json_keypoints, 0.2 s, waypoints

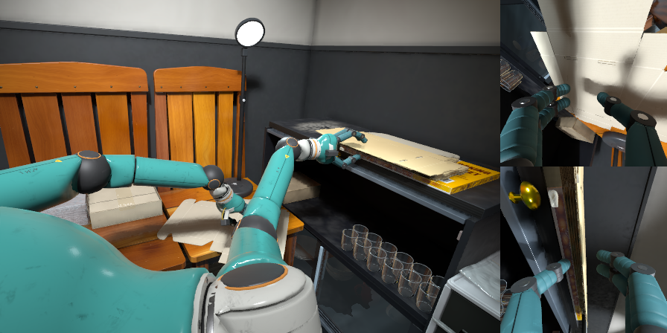R 820 -445 378, 45 -89 -3, 2 -2 100, 39, tips 0 -29 145, 12 27 147, -12 27 146. L 740 -120 105, 40 -37 -84, 15 93 -34, 39, tips 0 29 146, 12 -27 146, -12 -28 147. Base. Camera -41 -242 626, 92 13 -37, 17 -98 5
{"right": {"points": [765.3, -338.3, 381.0, 819.1, -444.6, 348.5, 820.2, -445.8, 407.1], "thumb": [0.0, -28.6, 145.4], "index": [11.5, 27.3, 146.6], "middle": [-11.5, 27.1, 146.5]}, "left": {"points": [692.7, -75.5, 205.5, 744.6, -92.4, 94.7, 735.6, -147.3, 114.5], "thumb": [0.0, 28.7, 145.7], "index": [11.5, -27.3, 146.5], "middle": [-11.5, -27.7, 146.8]}, "base": [0.0, 0.0, 0.000]}

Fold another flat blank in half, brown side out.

{"right": {"points": [751.1, -319.9, 382.9, 805.0, -426.2, 350.0, 806.2, -427.4, 409.1], "thumb": [0.0, -27.8, 145.6], "index": [11.5, 27.1, 146.5], "middle": [-11.5, 26.9, 146.3]}, "left": {"points": [684.2, -74.7, 180.4, 736.8, -91.2, 69.8, 727.9, -145.9, 89.4], "thumb": [0.0, 29.4, 145.9], "index": [11.5, -27.3, 147.0], "middle": [-11.5, -27.5, 146.7]}, "base": [0.1, -0.5, 0.000]}
